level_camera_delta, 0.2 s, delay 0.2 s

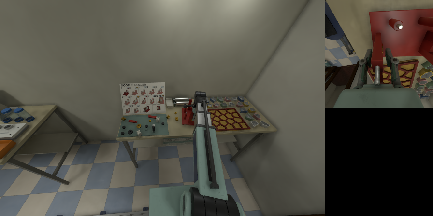R 271 705 619, 1 100 -1, 12 0 99, 35. Base. Camera 791, 0 69 72, 100 0 0

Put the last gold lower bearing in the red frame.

R499450500
